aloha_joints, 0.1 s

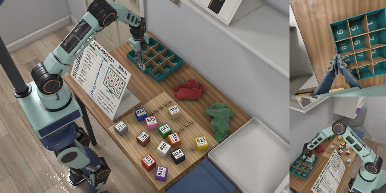R joints 3 51 20 93 -25 40 -69, 558 110 882, 1 0 -100, 99 15 1, 1. Torso joints 430. Base. Camera -92 -991 2251, 31 51 -80, 83 -56 -4
[0.044, 0.889, 0.354, 1.621, -0.435, 0.702, -1.200, 0.00, 0.430, 0.000, 0.000, 0.000]

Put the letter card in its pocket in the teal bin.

[0.042, 0.899, 0.351, 1.618, -0.437, 0.695, -1.198, 0.00, 0.430, 0.000, 0.000, 0.000]
